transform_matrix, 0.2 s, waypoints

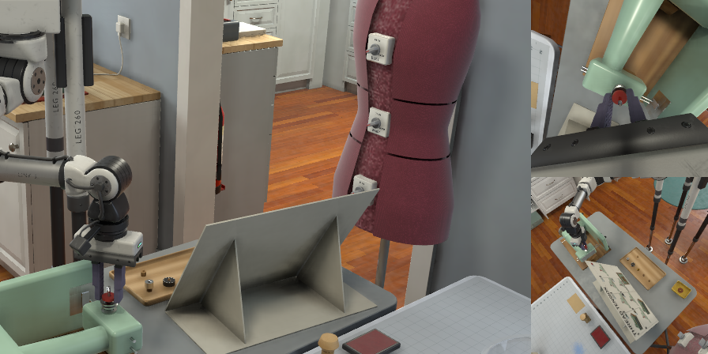R 781 70 147, 0 0 -100, -57 -82 0, 25. Base. Camera 2052 -250 901, -84 41 -37, 41 91 7
matrix: 0.820 -0.572 0.001 0.781 -0.572 -0.820 0.000 0.070 0.001 0.000 -1.000 0.147; gripper: 0.025
base: 0.000 0.000 0.000

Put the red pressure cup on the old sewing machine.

matrix: 0.820 -0.572 0.003 0.781 -0.572 -0.820 0.001 0.069 0.002 -0.002 -1.000 0.145; gripper: 0.022
